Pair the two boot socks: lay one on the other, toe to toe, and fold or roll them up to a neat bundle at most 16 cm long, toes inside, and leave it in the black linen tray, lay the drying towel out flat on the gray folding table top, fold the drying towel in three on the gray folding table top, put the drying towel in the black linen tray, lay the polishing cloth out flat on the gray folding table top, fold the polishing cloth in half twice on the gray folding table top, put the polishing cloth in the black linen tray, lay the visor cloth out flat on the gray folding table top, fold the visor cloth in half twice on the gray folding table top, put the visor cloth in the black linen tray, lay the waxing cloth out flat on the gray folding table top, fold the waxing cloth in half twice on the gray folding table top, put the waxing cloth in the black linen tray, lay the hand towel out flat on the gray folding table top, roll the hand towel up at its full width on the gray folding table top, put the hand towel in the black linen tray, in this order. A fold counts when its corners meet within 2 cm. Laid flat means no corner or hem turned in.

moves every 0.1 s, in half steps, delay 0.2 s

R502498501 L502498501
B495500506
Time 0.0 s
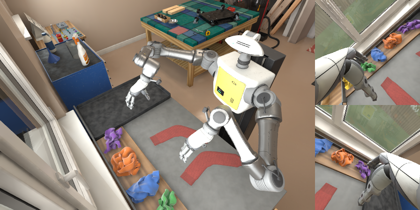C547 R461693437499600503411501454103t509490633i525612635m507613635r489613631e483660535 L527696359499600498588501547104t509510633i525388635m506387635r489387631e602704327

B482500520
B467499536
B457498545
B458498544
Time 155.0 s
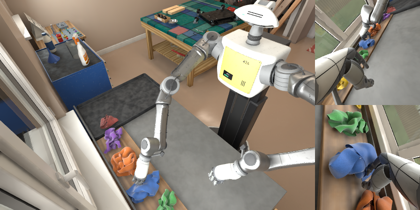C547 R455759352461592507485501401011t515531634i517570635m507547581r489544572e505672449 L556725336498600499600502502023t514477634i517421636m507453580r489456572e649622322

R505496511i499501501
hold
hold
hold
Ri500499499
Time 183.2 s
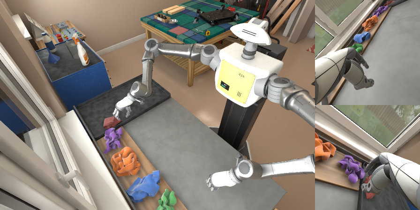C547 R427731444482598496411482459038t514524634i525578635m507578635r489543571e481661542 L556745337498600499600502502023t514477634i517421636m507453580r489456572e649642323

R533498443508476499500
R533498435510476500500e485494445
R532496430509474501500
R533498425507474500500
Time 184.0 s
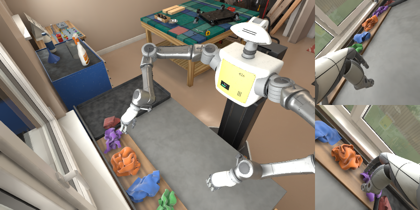C547 R441731417484599503432491427038t514524634i525578635m507578635r489543571e477660523 L556745337499600499600501502023t514477634i517421636m507453580r489456572e648641322

R539502403507474500500e501496405
R539504400507474500500
R535504402509476501500
R532504417507480500500
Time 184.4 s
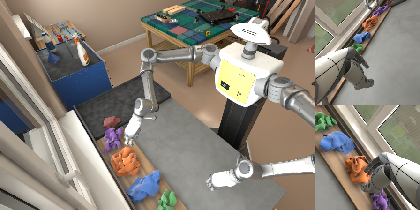C547 R449732397483598506447496415038t514524634i525578635m507578635r489543571e476658504 L556745337499600499600502502023t514477634i517421636m507453580r489456572e649641323

R524500438504486501500
R514500470502492501500
R505498493
hold
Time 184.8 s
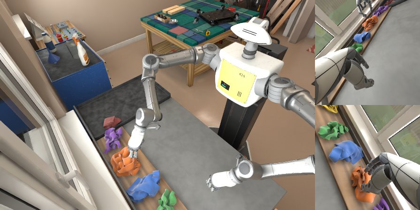C547 R455733380482598510459501409038t514524634i525578635m507578635r489543571e479658487 L556745336498600499600502502023t514477634i517421636m507453580r489456572e649641323

R499498504
hold
hold
R499498504
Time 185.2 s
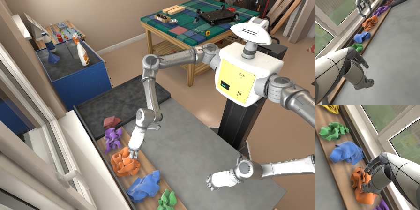C547 R455733380482598509459501409038t514524634i525578635m507578635r489543571e479659485 L556745337498600499600502502023t514477634i517421636m507453580r489456572e649641323

hold
hold
hold
R502506484498496499500t501504500i500497500m500496500e506504477
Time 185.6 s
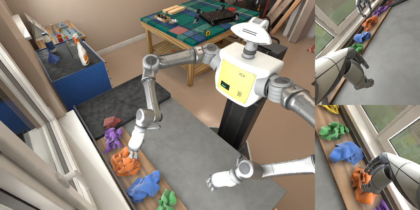C547 R455733380482598509459501409038t514524634i525578635m507578635r489543571e479659486 L556745337498600499600502502023t514477634i517421636m507453580r489456572e649641323

R501516464498490499500t501506500i500495500m500495500
R502526445498484499500m500495500
R502532435498480499500t501504500i500495500m500496500
R501534432498480499500t500505499i500498500m500497499r500500499
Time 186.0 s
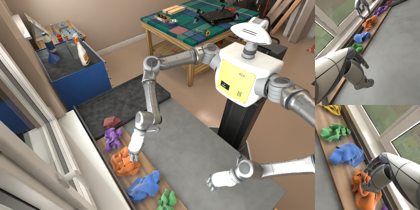C547 R455736375482598508464501407030t515528634i525574635m507574635r489543571e480659482 L556745337498600499600502502023t514477634i517421636m507453580r489456572e649641323

R499534436498478499500t500501500m500499500r499500500
R500534448498478499500i500499500r499500500
R502534460498480499500r500500501
R501534474497484498500r501500500
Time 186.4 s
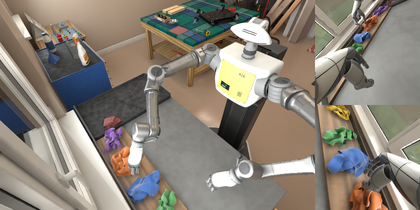C547 R455744361483598505479501402023t515531634i525571635m507571635r489543571e486665467 L556745336498600499600502502023t514477634i517421636m507453580r489456572e649641323

R502532484497488498500m500499500
R500530490500492497500
R500530493500494497500
R501528496498496496500
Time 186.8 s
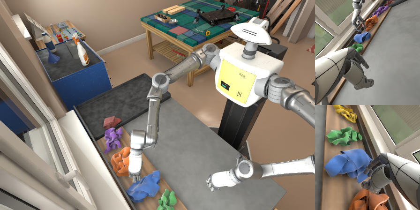C547 R455751355485599502490501401023t515531634i525570635m507571635r490543571e492673458 L556745337498600499600502502023t514477634i517421636m507453580r489456572e649641323

R500528497498498496500
R500522500
R502516504501498498500
R503506507i500501500
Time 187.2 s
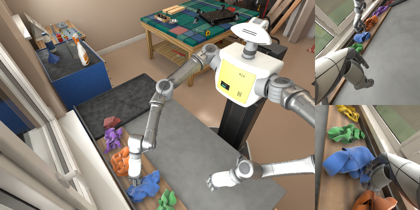C547 R454758353488599501493500400023t515531634i525570635m507570635r490543571e498680452 L556745337498600499600502502023t514477634i517421636m507453580r489456572e649641323

R505500506500500500500
hold
hold
hold
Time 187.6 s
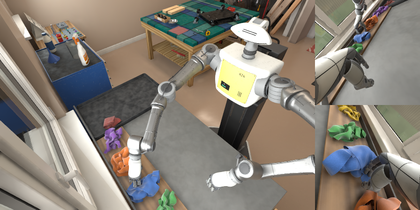C547 R454760353489599502493501400023t515531634i525570635m507570635r490543571e501683449 L556745337498600499600502502023t514477634i517421636m507453580r489456572e649641323

hold
R504498505
R505500506i501501501
R505502506
R504502508
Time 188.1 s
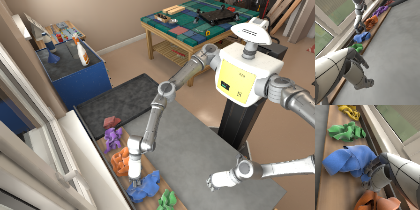C547 R454760352489599502493501400023t515531634i525571635m507570635r490543571e502683449 L556745337498600499600502502023t514477634i517421636m507453580r489456572e649641323

hold
R505504506i500501500
hold
hold
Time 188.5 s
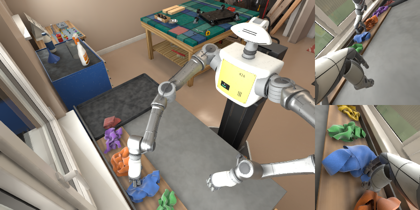C547 R454760353489599501493500400023t515531634i526570636m507570635r490543571e502683449 L556745337498600499600502502023t514477634i517421636m507453580r489456572e649641323

Ri500502500
R504502508
hold
Ri501502501
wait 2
Rt501504500i500499501m500496500
Rt501506500i500496500m500495500
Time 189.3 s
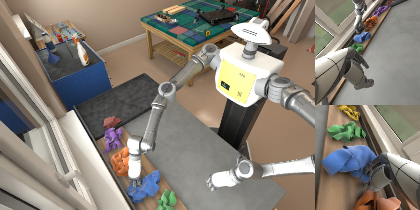C547 R454760352489599501493500400023t515531634i526570635m507570635r490543571e502683448 L556745337498600499600502502023t514477634i517421636m507453580r489456572e649641323

Ri500495500m500495500
Rt501505500i500494500m500495500
Rt501505500i500495500m500495500
R506502509i500494500m500495500
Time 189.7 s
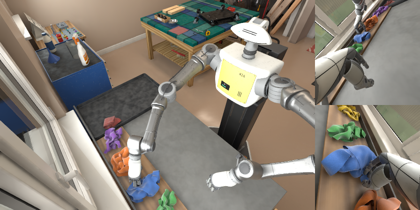C547 R454760352489599501493500400013t516536634i526567635m507565635r490543571e502683448 L556745337498600499600502502023t514477634i517421636m507453580r489456572e649641323

Rt501504500i500494500m500495500
Rt501504500i500494500m500495500
Rt501504500i500494500m500494500
Rt501504500i500494500m500494500
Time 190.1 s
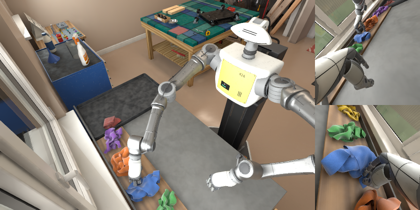C547 R454760352489599501493500400002t517541634i526560636m507559636r490543571e502683449 L556745337498600499600502502023t514477634i517421636m507453580r489456572e649641323

Rt501504500i500494499m500494500
Rt501505500i499495498
Rt501506500i499496499m500497499
Rt501510497i498495498m499494497r500500499
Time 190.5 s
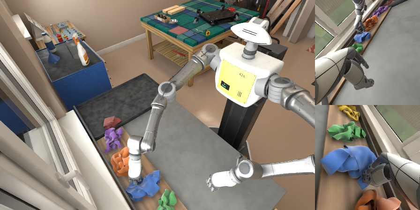C547 R454760352489599501493501400000t517544635i526554636m507553636r490543571e502683449 L556745337498600499600502502023t514477634i517421636m507453580r489456572e649641323

Rt502518493i497492497m499491495r500500497
Rt503524489i496488495m498488493
R505502506t503523490r500500497
R505502506t502522490r500500497
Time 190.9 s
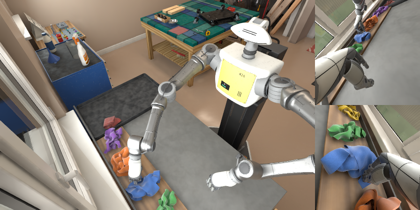C547 R454760353489599502493501400000t518547635i526552635m507551636r490544569e502683449 L556745337498600499600502502023t514477634i517421636m507453580r489456572e649641323

R505502506t502522491r500500497
Rt502522491r500500497
Rt502522491r500500497
Rt502522490r500501497
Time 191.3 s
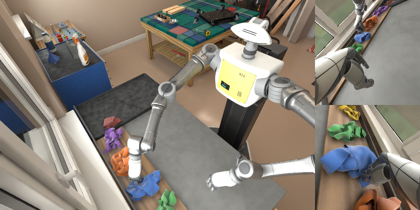C547 R454760353489599502493501400000t518547634i526551635m508551635r490544566e502683449 L556745337498600499600502502023t514477634i517421636m507453580r489456572e649641323

Rt502522490r500501497
R505500506t502522490
R507494505t502522491r499501498
R507488505t502521491
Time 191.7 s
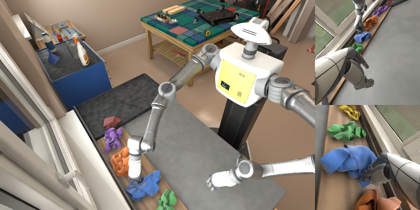C547 R454760353489599502493501400000t518548634i526551635m508551635r490545562e502683449 L556745337498600499600502502023t514477634i517421636m507453580r489456572e649641323

R507478505t502521491r500502499
R505472506t502522491
R508472506t502522491r500501500
R508474506t502522491
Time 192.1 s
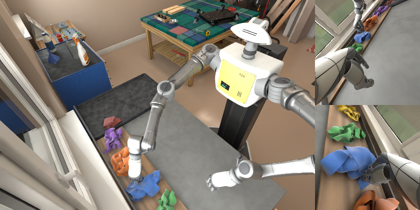C547 R454757352489599502493501400000t518547634i526551635m508551635r489546560e500682450 L556745336498600499600502502023t514477634i517421636m507453580r489456572e649641323

R507474505t502522490
R507476505t500499500i499501500m499503500
R504480505i499504501m499504500r500498504
R504486505t500499500r500498507
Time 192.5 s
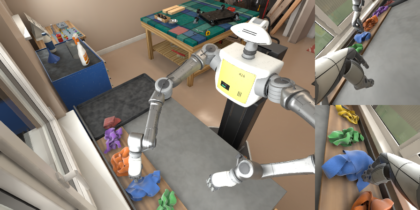C547 R455753352488599502493501400000t518548634i526551635m508551635r489547560e497678453 L556745337498600499600502502023t514477634i517421636m507453580r489456572e649641323

Rt500501500i499501500r500498508
Rt501507498i499496499m499498499
Rt501508497i499495498m499497498r500500501
Rt500505498i499497499m500498499
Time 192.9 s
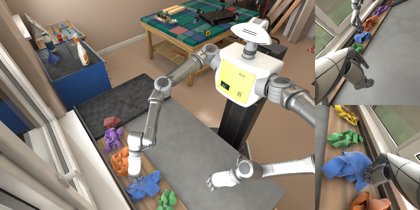C547 R455751352489599502493501400000t518547635i526555636m507554635r489544568e496677454 L556745337498600499600502502023t514477634i517421636m507453580r489456572e649641323

hold
R504496505t501508497i498495498m500497498r500500499
R505496506t501508497i499495498m500497498r500500498
R504496508t501508497i499495498
Rt501510496i498494497m499496498r500500498
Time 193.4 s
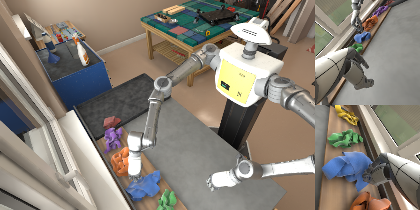C547 R455750352489599502493501400000t518548634i525555636m507553634r489544567e496677454 L556745337498600499600502502023t514477634i517421636m507453580r489456572e649641323

Rt501510496m499496498
Rt501512496i498493498m499495498r500501498
Rt501516494i498491497m500494497r500501498
R504496505t501512496i498492497m500495498r500501498
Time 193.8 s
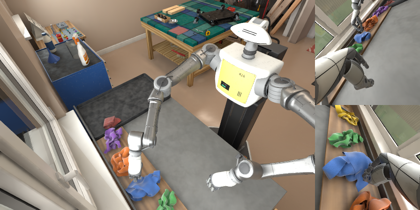C547 R456750353489599502493501400000t518549634i525555635m506553634r489544565e496676454 L556745337498600499600502502023t514477634i517421636m507453580r489456572e649641323

Rt500503499i499497499m500499500r500500499
Rt500502499i499497499m499500500r500499502
Rt500501499i499497499m500500499r500499504
Rt500503498r500499504
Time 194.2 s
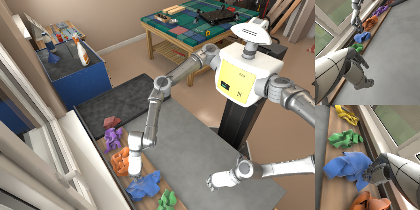C547 R456750353489599502493501400000t518549634i526556636m506553635r489545563e495676455 L556745337498600499600502502023t514477634i517421636m507453580r489456572e649641323

Rt501509497i498494498m500497499
Rt501516494i497491496m500494497r500500499
Rt501516494m499493497r500500497
Rt500507498i499495498m500498499
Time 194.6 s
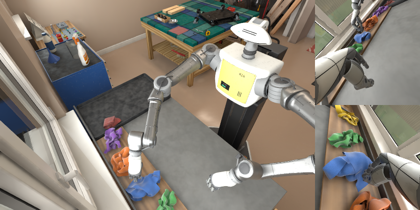C547 R456750353489599502493501400000t518548634i526555636m506553634r489544567e495676455 L556745337498600499600502502023t514477634i517421636m507453580r489456572e649641323

Rt500507498r500501498
Rt500507498
Rt500504498i498495498m500499499r500500501
Rt500502499i498496499m500500499r500499502
Rt500503499m500499500r500499503
Rt501509496i498493497m500497498r500500501
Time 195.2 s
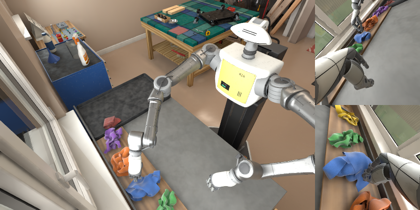C547 R456750353489599502493501400000t518549634i526556636m507553634r489545564e495676455 L556745337498600499600502502023t514477634i517421636m507453580r489456572e649641323

Rt500506498i499495498m500498500
Rt500504498i499496498m500499499
Rt501510496i498493497m499496498r500500499
Rt501509497m500497498
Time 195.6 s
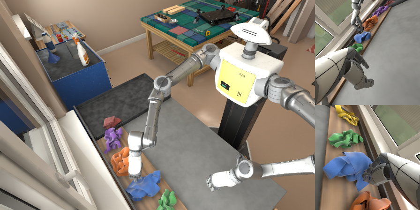C547 R456750353489599502493501400000t518549634i526556636m507553634r489544566e495676455 L556745337498600499600502502023t514477634i517421636m507453580r489456572e649641323

Rt501514494i497491496m499494497r500501498
Rt501514494m500495497r500501498
Rt501512496i498492497m500496498r500501498
Rt501514494i498490496m500495497r500500498
Rt501512495m499496498r500500498
Rt500507497i498493497m500498499r500500499
Rt500508497i497493497m500498499r500500501
Rt501510496i497492497m500497498
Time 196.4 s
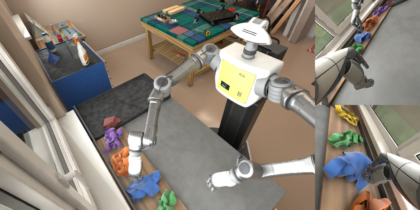C547 R456750353489599502493501400000t519551633i527556636m506551634r489545562e495676455 L556745337498600499600502502023t514477634i517421636m507453580r489456572e649641323

Rt501511496
Rt501510496
Rt501509496
Rt500508497i498492497m500497499
Rt501509496i497492497
Rt501511496i497491497
Rt500509497i497492498
Rt500507497i498493497m499498499
Rt500502499i499495498m500501500r500500501
Rt500501499i499496498r500499503
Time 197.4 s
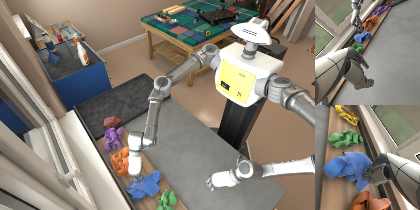C547 R456750353489599502493501400000t519550633i526557636m507551634r489545563e495676455 L556745337498600499600502502023t514477634i517421636m507453580r489456572e649641323

Rt501509496i498492497m500497498r500499502
Rt501513495i497491496m499495498r501500500
Rt501516494i497489496m499494497r500501497
Rt501515494
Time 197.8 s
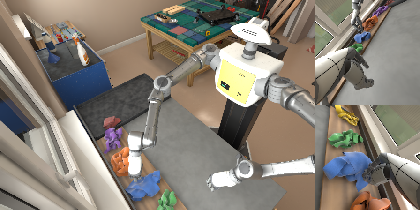C547 R456750353489599502493501400000t518550633i526556636m507552634r489544566e495676455 L556745337498600499600502502023t514477634i517421636m507453580r489456572e649641323

Rt501510496i497491497m500498499r500501498
Rt500504498i497494497m501500500
Rt500504498m500501500r500500501
R501500506497498498500t499499500i499499499m501505501r500499503
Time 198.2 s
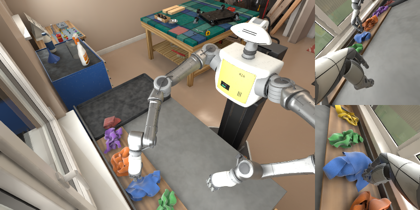C547 R456750353489599502493501400000t519551633i527556636m506550633r489546563e495676455 L556745337498600499600502502023t514477634i517421636m507453580r489456572e649641323

R500504507493496495500t498488501i501507500m501514502r500499505
R498506510492494494500t497481501i500512500m500514501r500498507
R496506509492494494500t497480502m500515502
R497506508492494494500i499508500m500510501r500499504
